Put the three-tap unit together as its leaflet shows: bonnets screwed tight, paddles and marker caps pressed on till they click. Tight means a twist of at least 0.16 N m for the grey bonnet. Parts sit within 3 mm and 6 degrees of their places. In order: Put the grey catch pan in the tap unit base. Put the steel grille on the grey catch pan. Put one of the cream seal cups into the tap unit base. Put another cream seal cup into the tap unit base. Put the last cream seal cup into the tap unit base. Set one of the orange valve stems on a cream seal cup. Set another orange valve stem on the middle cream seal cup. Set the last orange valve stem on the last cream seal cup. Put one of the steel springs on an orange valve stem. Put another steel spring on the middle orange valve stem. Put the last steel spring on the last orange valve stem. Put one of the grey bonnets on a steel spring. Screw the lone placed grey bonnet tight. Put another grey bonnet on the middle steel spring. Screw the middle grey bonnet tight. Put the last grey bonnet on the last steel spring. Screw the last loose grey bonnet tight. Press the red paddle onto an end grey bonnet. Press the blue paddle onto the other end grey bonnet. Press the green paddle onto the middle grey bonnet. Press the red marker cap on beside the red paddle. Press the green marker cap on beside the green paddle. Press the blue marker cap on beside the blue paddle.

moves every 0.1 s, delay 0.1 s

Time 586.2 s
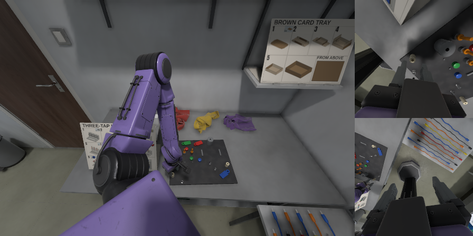C546 R593576246500600500559499419094e576516163 L495678319501600500575499566038e483544344 E553545

hold
hold
hold
L499500500
hold
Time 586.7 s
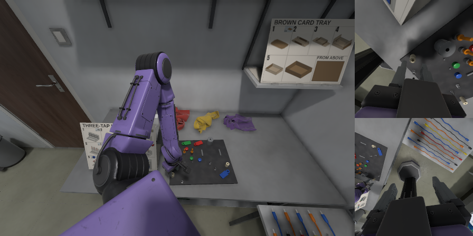C546 R593576246500600499559499419094e577516163 L495678319501600500575499566038e483544343 E553545

hold
hold
L497511499
L496522498
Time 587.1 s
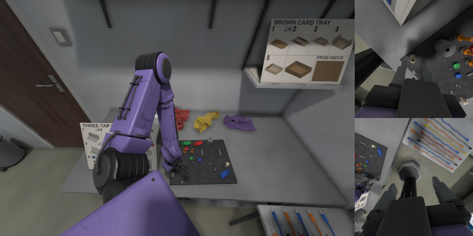C546 R593576246500600499559499419094e577516163 L494678319501600500575499566038e483544344 E553545

L496526499
L499522501
L500515501
L501509500
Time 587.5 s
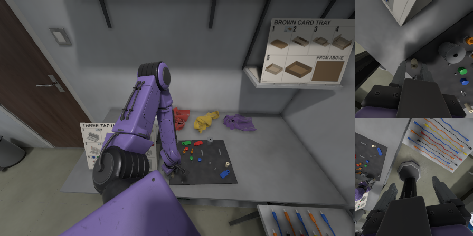C546 R593576246500600499559499419094e576516163 L493686319500600500575500566038e482553348 E553545

hold
hold
hold
L500500500500500500473
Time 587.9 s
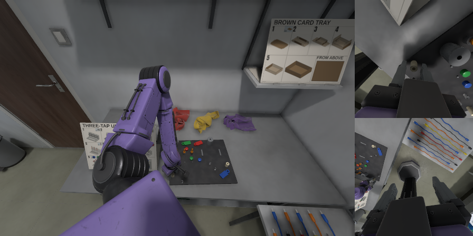C546 R593576246500600500559499419094e576516164 L493688319501600500575500566038e482556349 E553545

hold
hold
hold
hold
hold
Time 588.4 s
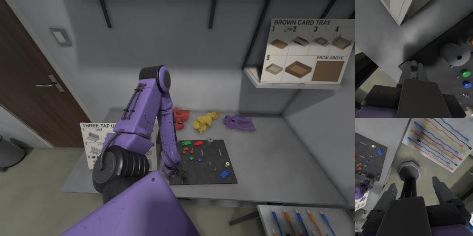C546 R593576246500600499559499419094e576516163 L493688319501600500575500566019e482556349 E553545

L500487500500500500490
L501473503
L509464517500501500500
L518463534500503501500
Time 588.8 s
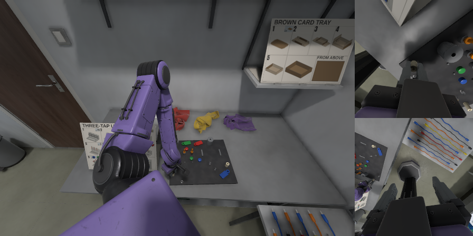C546 R593576246500600499559499419094e576516163 L494682319501600500575499566018e482551347 E553545

L525468551500504501500
L530472560500504500500
L532477566500504500500
L531479569500505500500
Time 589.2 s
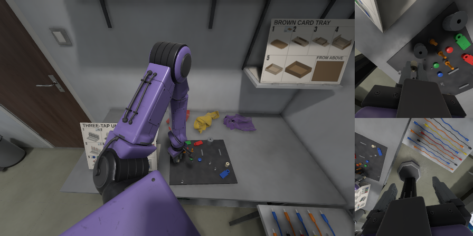C546 R593576246500600499559499419094e576516164 L502671338500600500578500563018e497534332 E553545

L527480570500506500500
L522481570500507500500
L516481571500507500500
L510482572500508500500
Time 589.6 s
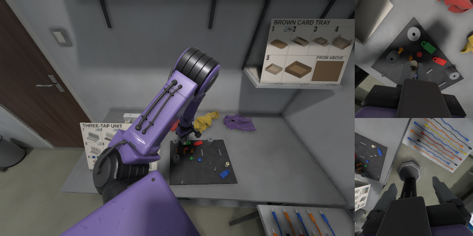C546 R593576246500600500559499419094e576516164 L512664363500600499582500557018e512536322 E553545

L502482572500508500500
L493483570501509500500
L477483566501510499500
L462483559501510499500
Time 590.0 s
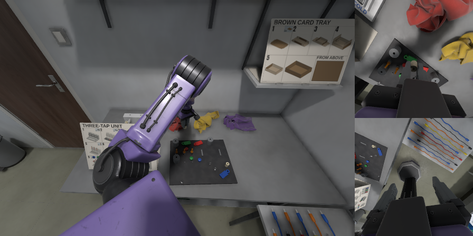C546 R593576246500600500559500419094e576516163 L513657389500600499588501548018e510543329 E553545

L445485547501510500500
L434487534501509500500
L427490520501509500500
L425493510500508500500e461495513
